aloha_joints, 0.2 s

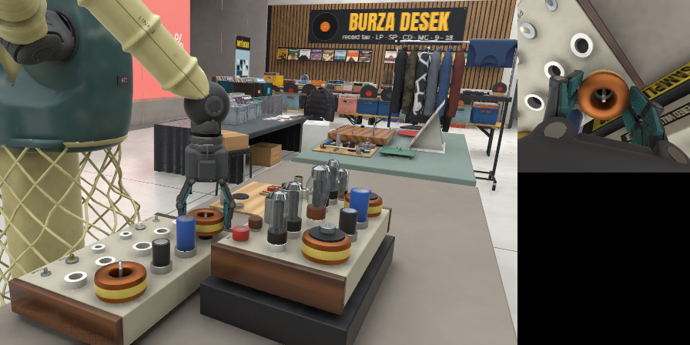R joints 131 48 17 113 -76 -45 -73, 641 -401 107, 0 0 -100, 90 43 0, 75. Torso joints 723. Base. Camera 941 -1129 409, -25 94 -25, 96 27 4
[2.279, 0.846, 0.293, 1.975, -1.334, -0.786, -1.281, 0.67, 0.723, 0.000, 0.000, 0.000]

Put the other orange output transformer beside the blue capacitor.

[2.271, 0.843, 0.291, 1.973, -1.339, -0.777, -1.278, 0.58, 0.723, 0.000, 0.000, 0.000]
